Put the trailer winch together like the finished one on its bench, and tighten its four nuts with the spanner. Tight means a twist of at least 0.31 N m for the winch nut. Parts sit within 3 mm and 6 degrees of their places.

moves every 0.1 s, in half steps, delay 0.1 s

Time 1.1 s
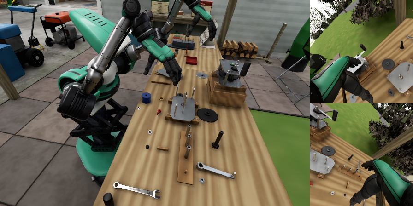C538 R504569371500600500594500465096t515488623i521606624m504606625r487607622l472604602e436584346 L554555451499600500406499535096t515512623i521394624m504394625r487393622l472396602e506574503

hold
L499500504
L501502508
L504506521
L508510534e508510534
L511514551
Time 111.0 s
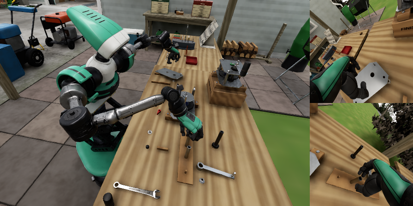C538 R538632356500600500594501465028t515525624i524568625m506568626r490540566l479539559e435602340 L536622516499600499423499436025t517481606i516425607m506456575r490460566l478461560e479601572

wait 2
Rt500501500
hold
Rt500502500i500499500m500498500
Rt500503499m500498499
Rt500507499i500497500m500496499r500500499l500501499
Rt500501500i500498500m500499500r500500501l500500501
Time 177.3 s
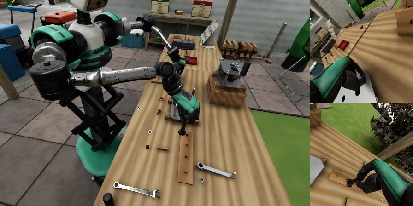C538 R530608358500600500594500465008t515535624i523558625m507558625r490543556l478541551e424563346 L550642514499600499435499424000t516462623i516444624m506456570r490460562l479461556e486566561

Lt502485495m500500497r500500497l500500498
Lm500500497l500499498
Lm500500497r500499497l500499498
Lt501491497i501510497m500500497l500499498
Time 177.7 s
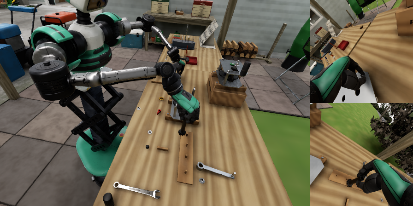C538 R530608358500600500594500465008t515535624i523558625m507558625r490543556l478541551e424563346 L550642514499600499435499424000t516461623i517444624m506456566r490459558l479460553e486566561

Lt500496499i500505499
Rt503513496m500497498 Li500505498m500499498r499499499l500499499
hold
Lt500493498i500507498r499499499
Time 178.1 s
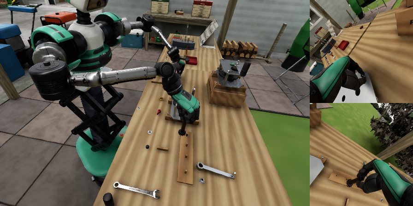C538 R530608358500600500594500465007t515535624i523558625m506558625r490543556l478541551e424563346 L550642514499600499435499424000t516463624i517444625m506455563r490458557l478459551e486566561

hold
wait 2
Lt501492498i502509497r500499500
hold
L498500500500502500500t501491497
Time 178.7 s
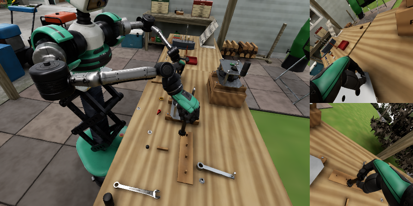C538 R530608358500600500594500465007t515535624i523558625m506558625r490543556l478541551e424563346 L550642514499600499435499424000t516462624i516444625m506455563r490458556l478459551e486566561

L496500497t501490497i501510497
L495500495500504500500i501510496
L491498492500506500500i501511496
L490498490500508500500t501489496i502512495
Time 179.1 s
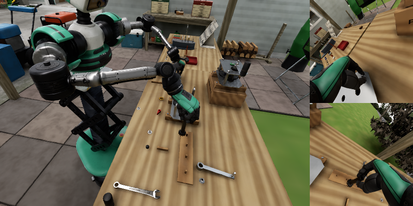C538 R530608358500600500594500465007t515535624i523558625m506558625r490543556l478541551e424563346 L550642513499600500433499425000t516462624i516444625m506455563r490457556l478459551e486566561

L488498488500510500500t501488496
L488498486500512500500
L487498483500514500500t500491497i501509497
L487496483500514500500t500493498i500508498
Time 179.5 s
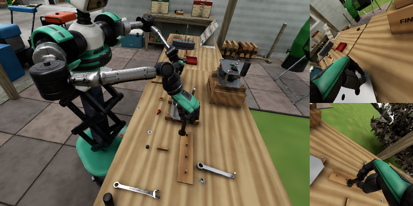C538 R530608358500600500594500465007t515535624i523558625m506558625r490543556l478541551e424563346 L548642511499600500429499430000t516462624i517444625m506455563r490457556l478459551e486566562

L485496483498514500500i501508497
L483496481498514500500
L481498480500516500500t501493498
L481498482500516500500
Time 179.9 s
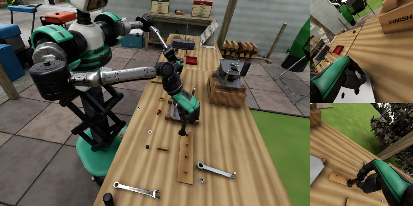C538 R530608358500600500594500465007t515535624i523558625m506558625r490543556l478541551e424563346 L545642507499600499421499439000t515462624i517444625m506455563r490457556l478459551e485566563

L481498482500516500500
L483496483500516500500
L483496483500514500500
L482498485500514500500t500494498i500506498
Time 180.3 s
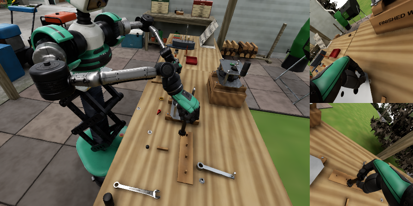C538 R530608358500600500594500465007t515535624i523558625m506558625r490543556l478541551e424563346 L542641503499600500415499447000t516458623i517448624m506455563r490457556l478459551e484566564

L484500487500512500500t500496498i500504499
L486500487500512500500t499503501i499495502m500501512r500503510l501502508
L504498503500498500500t500500502i500499502
hold
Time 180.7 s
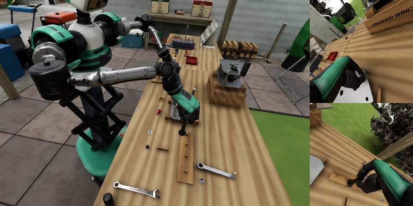C538 R530608358500600500594500465007t515535624i523558625m506558625r490543556l478541551e424563346 L538641500499600500411499455000t515459623i516447625m507457569r490460562l479460556e483566564

Lt500497500i500504500
Lt500495498i500506498m499500500r500499500
Lt501490496i502510496m500500497r500499498l500500498
Lt502484494i503516494r500500497
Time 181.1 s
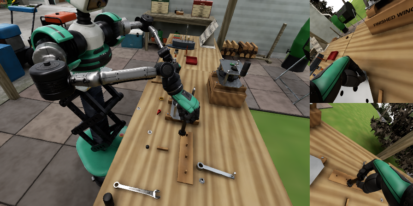C538 R530608358500600500594500465007t515535624i523558625m506558625r490543556l478541551e424563346 L539641501499600500412499452000t515458624i517448626m506456574r490460566l479461559e483566564

Lt502479491i504520491m500500497r500500497l500500497
Lt502480492m500500497r500500497
L500498502m500500497r500500497l501499498
L500494502m500500497r500500497l501499498
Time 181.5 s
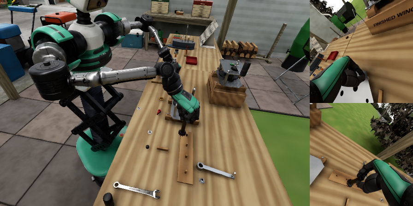C538 R530608358500600500594500465007t515535624i523558625m506558625r490543556l478541551e424563346 L539641501499600500412499452000t514457624i517449625m506456570r490460562l479461556e483566564

L500484500m500500497r500499497l500499498
L498476500m500500497r500499497l500500498
L498468500m500500497r500499497l500500498
L498462502500502500500m500500497l500499498
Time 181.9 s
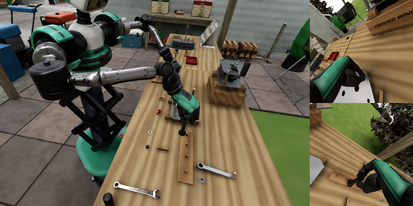C538 R530608358500600500594500465007t515535624i523558625m506558625r490543556l478541551e424563346 L540638501499600500412499452000t514457624i517449625m506456566r490459559l479459553e483566565

L499466504500508498500r500499498
L497480504499518496500m500499498r500499499l500499499
L497494506499526494500r500499499
L497498508499530492500r500499499
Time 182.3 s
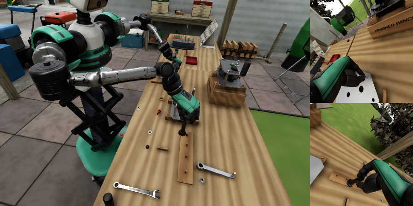C538 R530608358500600500594500465007t515535624i523558625m506558625r490543556l478541551e424563346 L539632502501600500408501460000t514457624i517449625m506455563r490458556l478458551e478566569

L497500508499530492500
L495500507499530492500
L495502507499530494500
L495502507499530494500
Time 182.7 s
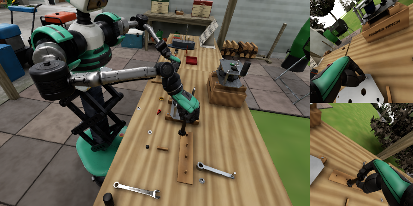C538 R530608358500600500594500465007t515535624i523558625m506558625r490543556l478541551e424563346 L539632503506600499403506478000t514457624i517449625m506455563r490457556l478458551e473567574

L497500508499532492500
Rt502513495i499490496m500498499 L497500508499532492500
L497500508499530492500
L495500507499530492500
